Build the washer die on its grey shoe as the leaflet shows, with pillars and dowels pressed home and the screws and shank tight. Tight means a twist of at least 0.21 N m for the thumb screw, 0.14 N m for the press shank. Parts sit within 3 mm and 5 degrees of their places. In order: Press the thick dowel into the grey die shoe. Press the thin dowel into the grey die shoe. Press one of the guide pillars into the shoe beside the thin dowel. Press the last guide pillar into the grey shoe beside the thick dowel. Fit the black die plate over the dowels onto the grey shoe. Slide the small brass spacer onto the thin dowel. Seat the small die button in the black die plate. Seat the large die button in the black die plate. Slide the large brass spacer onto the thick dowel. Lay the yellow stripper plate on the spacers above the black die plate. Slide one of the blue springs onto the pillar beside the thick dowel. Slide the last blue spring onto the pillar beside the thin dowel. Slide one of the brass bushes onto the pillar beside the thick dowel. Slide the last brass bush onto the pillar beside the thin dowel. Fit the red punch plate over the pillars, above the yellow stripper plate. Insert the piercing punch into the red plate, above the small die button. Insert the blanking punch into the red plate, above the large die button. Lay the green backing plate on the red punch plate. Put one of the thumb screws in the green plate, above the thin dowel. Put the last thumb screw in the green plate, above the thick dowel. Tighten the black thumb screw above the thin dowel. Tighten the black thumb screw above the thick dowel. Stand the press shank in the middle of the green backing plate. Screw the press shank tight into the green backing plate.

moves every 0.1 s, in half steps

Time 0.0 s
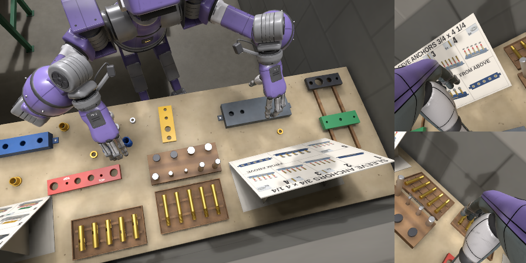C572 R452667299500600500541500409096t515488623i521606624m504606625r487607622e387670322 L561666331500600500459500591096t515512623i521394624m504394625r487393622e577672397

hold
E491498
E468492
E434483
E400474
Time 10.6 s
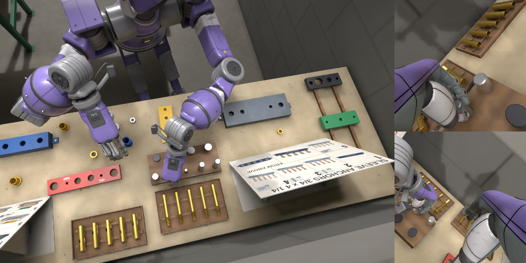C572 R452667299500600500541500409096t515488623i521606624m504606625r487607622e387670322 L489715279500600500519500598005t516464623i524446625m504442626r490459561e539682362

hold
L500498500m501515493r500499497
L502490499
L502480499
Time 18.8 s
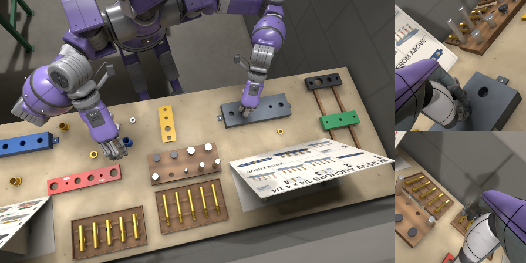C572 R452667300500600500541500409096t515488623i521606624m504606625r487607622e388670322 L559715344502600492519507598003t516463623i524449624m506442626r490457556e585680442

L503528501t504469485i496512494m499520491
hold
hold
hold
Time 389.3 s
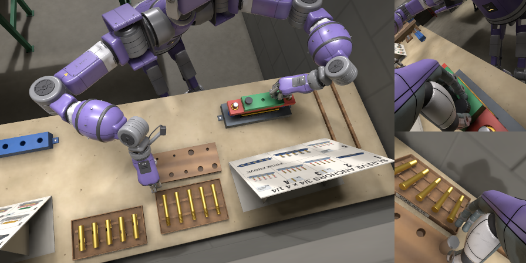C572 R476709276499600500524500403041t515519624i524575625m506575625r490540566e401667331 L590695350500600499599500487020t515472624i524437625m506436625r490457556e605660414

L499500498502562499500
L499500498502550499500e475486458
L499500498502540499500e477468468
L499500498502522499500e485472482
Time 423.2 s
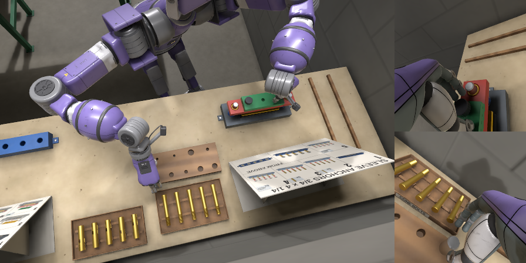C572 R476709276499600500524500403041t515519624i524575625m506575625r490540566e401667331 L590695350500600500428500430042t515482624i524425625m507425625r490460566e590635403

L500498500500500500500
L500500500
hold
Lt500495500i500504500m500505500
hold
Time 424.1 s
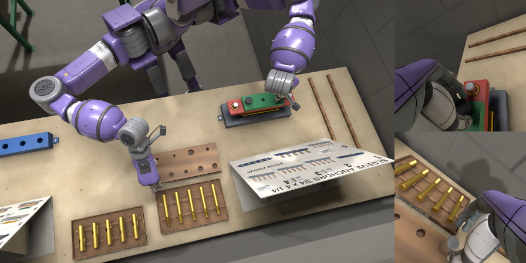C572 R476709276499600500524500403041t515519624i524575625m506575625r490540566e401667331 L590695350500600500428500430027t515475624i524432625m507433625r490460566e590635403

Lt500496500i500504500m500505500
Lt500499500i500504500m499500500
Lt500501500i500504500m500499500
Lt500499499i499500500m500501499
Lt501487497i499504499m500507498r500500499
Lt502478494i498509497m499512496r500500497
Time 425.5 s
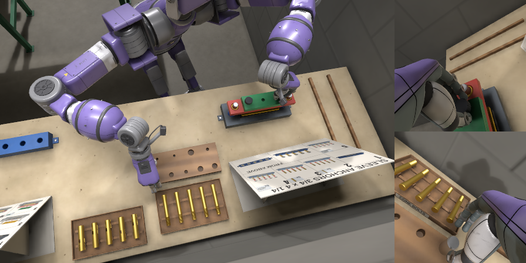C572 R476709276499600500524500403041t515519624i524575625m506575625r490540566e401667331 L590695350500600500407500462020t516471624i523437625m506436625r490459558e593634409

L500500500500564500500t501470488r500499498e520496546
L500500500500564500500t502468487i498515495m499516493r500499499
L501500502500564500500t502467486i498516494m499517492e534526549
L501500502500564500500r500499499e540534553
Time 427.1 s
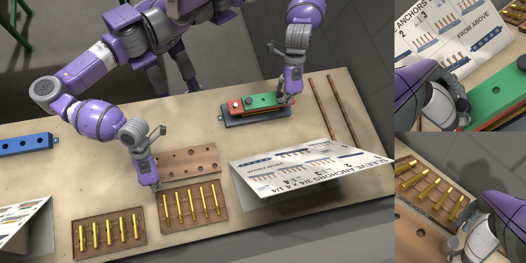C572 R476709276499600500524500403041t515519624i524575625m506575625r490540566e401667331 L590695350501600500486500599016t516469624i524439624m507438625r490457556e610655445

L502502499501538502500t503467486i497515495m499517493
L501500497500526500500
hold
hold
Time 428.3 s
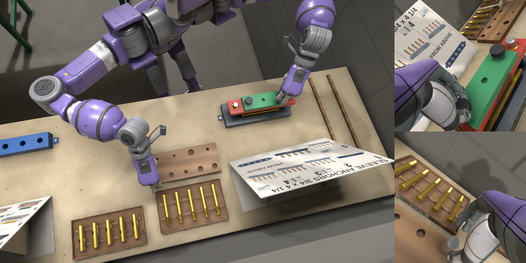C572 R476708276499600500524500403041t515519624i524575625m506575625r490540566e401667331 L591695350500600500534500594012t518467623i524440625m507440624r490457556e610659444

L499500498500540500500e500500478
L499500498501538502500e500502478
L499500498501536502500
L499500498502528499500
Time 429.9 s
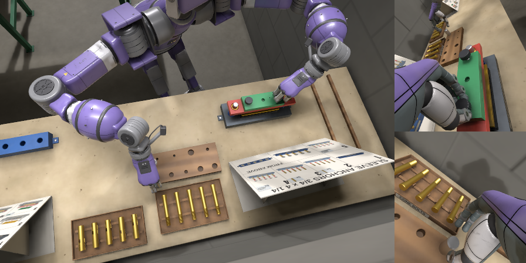C572 R476708276499600500524500403041t515519624i524575625m506575625r490540566e401666331 L590695350500600500582500558012t518467624i524440625m507441624r490457556e610661432

L498502501500542500500e493496464
L498502501500540500500t493469485m499513494
L498500501502536499500
L498500501502530499500
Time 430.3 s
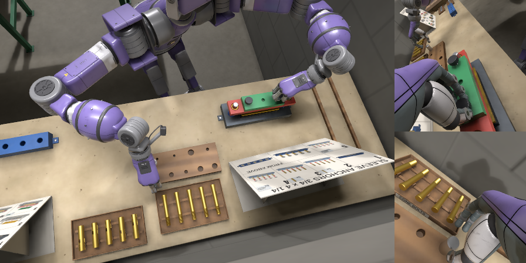C572 R476709276499600500524500403041t515519624i524575625m506575625r490540566e401667331 L590695350500600500595500531011t520466623i524439625m506442624r490457556e609661425

L498500501500522500500t491470486m500512494
L498500501500512500500
Lt489471486
hold
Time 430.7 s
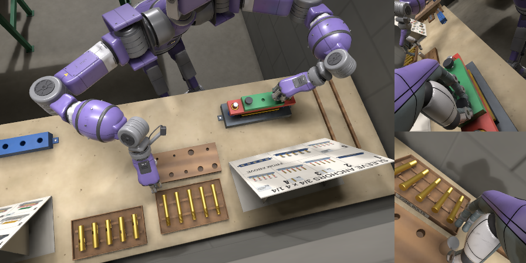C572 R476709276499600500524500403041t515519624i524575625m506575625r490540566e401667331 L590695350500600500598500521010t521466623i524439625m505442624r490457556e608661422

hold
L498500501500506500500t487470485
L498500501500510500500
L498500501502516499500
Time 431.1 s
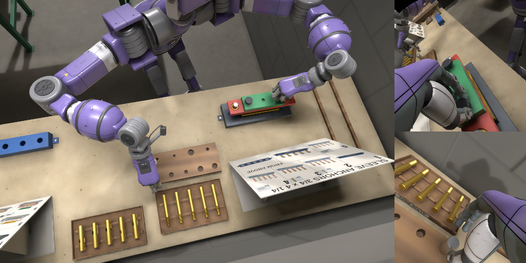C572 R476709276499600500524500403041t515519624i524575625m506575625r490540566e401667331 L590695350500600499598500519010t521466623i524439625m505442624r490457556e608661421

L498500501502518499500
L498500501500518500500
L498500501500514500500
hold
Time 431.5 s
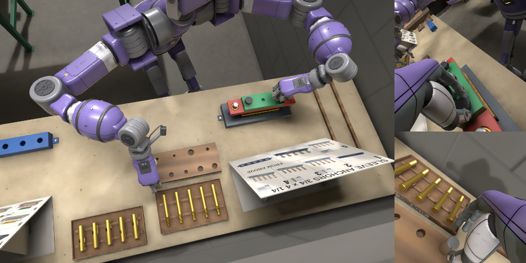C572 R476709276499600500524500403041t515519624i524575625m506575625r490540566e401667331 L591695349500600500600500508011t518467624i524438625m505442624r490457556e607662418

hold
Lt496477491i498512496m500508496
Lt496492498i499504499m500503499
Lt500501500i500499500m500499500
Lm500498500
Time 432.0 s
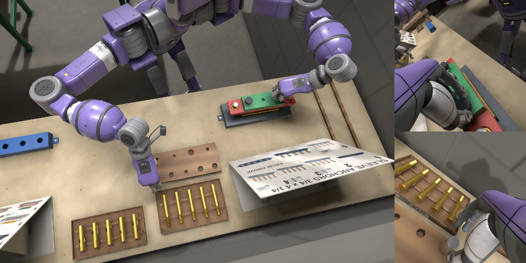C572 R476709276499600500524500403041t515519624i524575625m506575625r490540566e401667331 L590695349500600500600500507015t519469624i524437625m505442624r490457556e607661418

L499500503500502500500t499501499i500498500m500497500
Lt499501499i500497500m500498500
L500500500t499504500i500494500m501494500r500501502
Lt498511500i500489500m501487500r500501505
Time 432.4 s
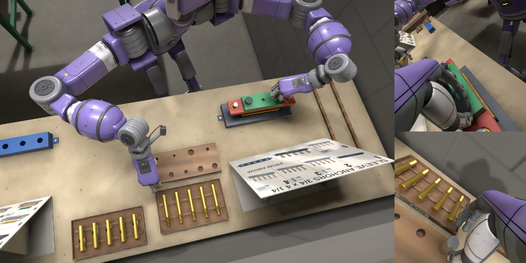C572 R476709276499600500524500403041t515519624i524575625m506575625r490540566e401667331 L590695350500600500600500507024t518473624i524432625m505435624r490458557e607662418

Lt497511500m502485500r500501505
Lt498507500m501491500r500501506
Lm500498501r500501505
Lm500501501r500501504
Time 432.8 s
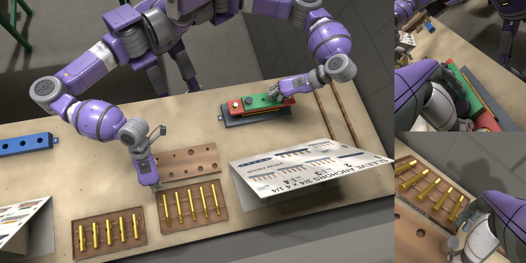C572 R476709276499600500524500403041t515519624i524575625m506575625r490540566e401667331 L590695350500600500600500507043t516482624i524425625m506424625r490459564e607662418

hold
Lr500500501
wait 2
L500496500500494500500
L501492502500486500500
L501490502500478500500
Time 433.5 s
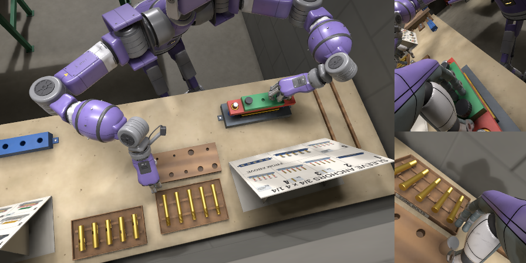C572 R476709276499600500524500403041t515519624i524575625m506575625r490540566e401667331 L590694350500600500599500511042t516482624i524425625m506425625r490460566e607661419

L501490502500470500500e507490529
L498490501500466500500e507488536
L498490501500462500500
L499488498500460500500
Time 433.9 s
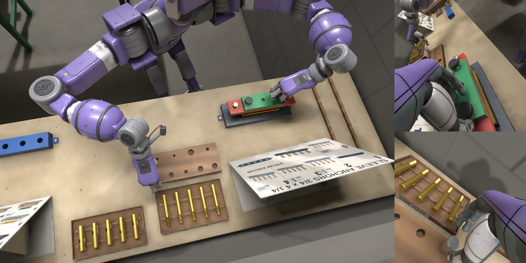C572 R476708276499600500524500403041t515519624i524575625m506575625r490540566e401667331 L590692350500600500594500534042t516482624i524425625m506425625r490460566e609659425

L500488500500462500500
L497486499498462501500
L497486499498460501500
L497486499500460500500
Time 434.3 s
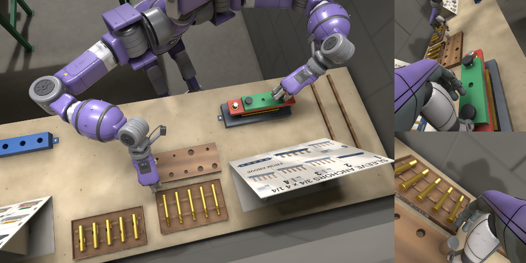C572 R476709276499600500524500403041t515519624i524575625m506575625r490540566e401667331 L590690350500600500583500556042t516482624i524425625m506425625r490460566e610659432

L498488501500462500500e501486530
L496490500500462500500
L493492498500462500500
L490494495500462500500
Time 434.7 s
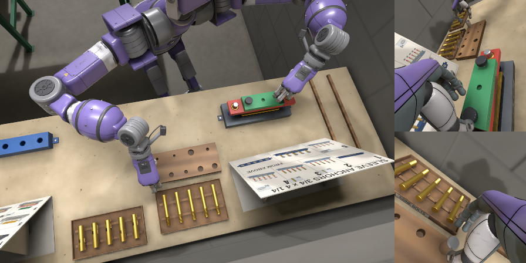C572 R476709276499600500524500403041t515519624i524575625m506575625r490540566e401667331 L589688349500600500562500579042t516482624i524425625m506425625r490460566e610656438

L485496495498462501500
L483496496498460501500
L482496498500460500500
L482496498500462500500e496480512
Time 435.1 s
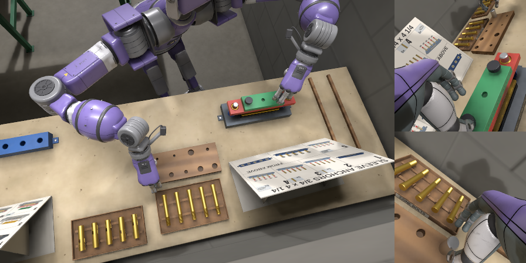C572 R476709276499600500524500403041t515519624i524575625m506575625r490540566e401667331 L586687349500600500538500593042t516482624i524425625m506425625r490460566e610655441

L481496496500462500500
L481498496500462500500
L480500497500460500500
L479500495500462500500
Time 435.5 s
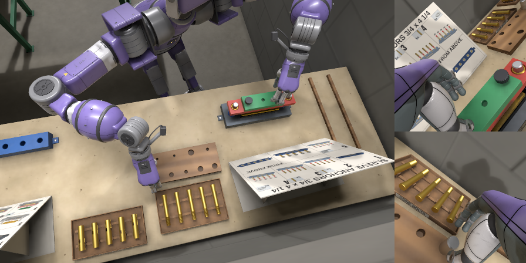C572 R476709276499600500524500403041t515519624i524575625m506575625r490540566e401667331 L583686348500600500514500599042t516482624i524425625m506425625r490460566e609651442

L479498495500462500500e496492484
L479498495500460500500
L477498496500460500500
L477498496500462500500e495486470
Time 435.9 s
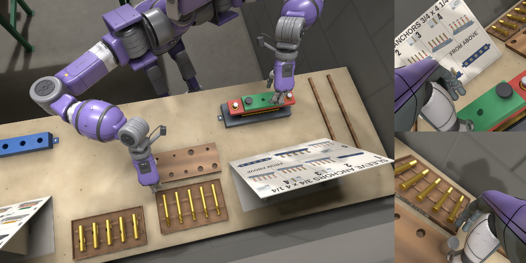C572 R476708276499600500524500403041t515519624i524575625m506575625r490540566e401667331 L578686347500600500482500598042t516482624i524425625m506425625r490460566e607648438

L479500495500462500500e494494464
L479500495500462500500
L479500495500462500500
L477498496500462500500
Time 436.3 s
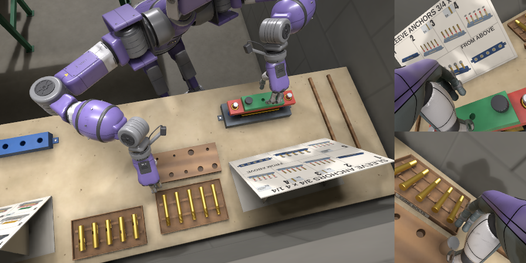C572 R476709276499600500524500403041t515519624i524575625m506575625r490540566e401667331 L573686346500600500456500590042t516482624i524425625m506425625r490460566e606645431

L477502496500460500500
L479502495500460500500
L479502495500462500500
L479500495500462500500
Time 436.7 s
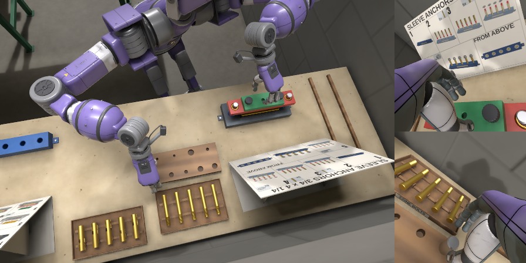C572 R476709276499600500524500403041t515519624i524575625m506575625r490540566e401667331 L569686345500600500433500574042t516482624i524425625m506425625r490460566e602641422

L481500495502462499500
L481500495502460499500
L481502495500462500500
L481502495500462500500
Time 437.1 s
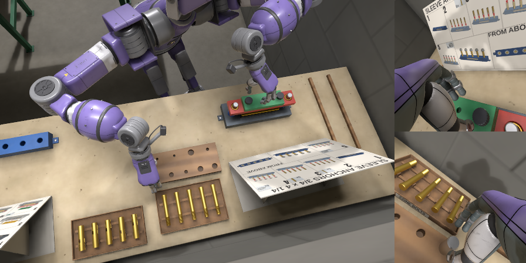C572 R476709276499600500524500403041t515519624i524575625m506575625r490540566e401667331 L565686344500600500415500553042t516482624i524425625m506425625r490460566e596637412

L483502496500462500500
L486502497500460500500
L491504499500462500500
L493506498502462499500
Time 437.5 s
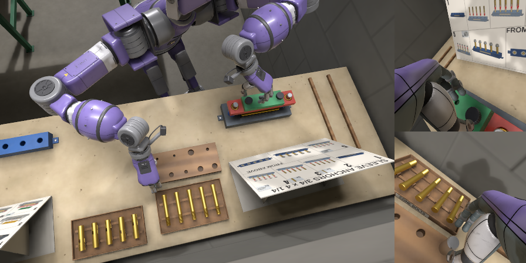C572 R476709276499600500524500403041t515519624i524575625m506575625r490540566e401667331 L562687344500600500404500527042t516482624i524425625m506425625r490460566e590635404

L493506498502462499500
L493506498500460500500e470484473
L496506500500462500500e469474480
L496504500500462500500e469480482
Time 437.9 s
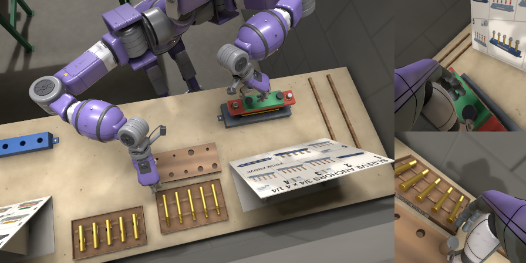C572 R476708276499600500524500403041t515519624i524575625m506575625r490540566e401667331 L561688344500600500400500500042t516482624i524425625m506425625r490460566e585632399

L497508499500462500500e471486481
L499508498500460500500e470484484
L500506500500460500500e475488484
L498510501500462500500e482502481
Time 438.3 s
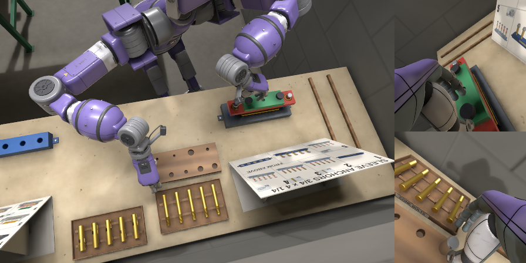C572 R476709276499600500524500403041t515519624i524575625m506575625r490540566e401667331 L560689344500600500404500471042t516482624i524425625m506425625r490460566e579630395

L500510500500462500500e486508482
L500510500500462500500e486508482
L500510500500462500500e483502485
L500510500502462499500e483500485
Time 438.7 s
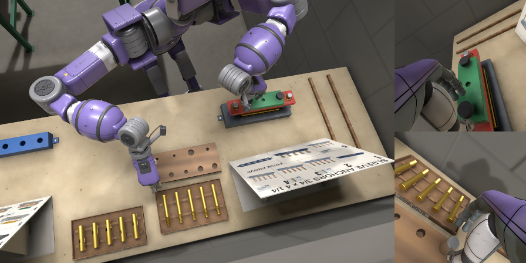C572 R476709276499600500524500403041t515519624i524575625m506575625r490540566e401667331 L560691344500600500414500449042t516482624i524425625m506425625r490460566e576631392

L500508500500462500500e486502486
L500508500500464500500e487500488
L500508500500466500500e488500492
L500506500500474500500e489498494
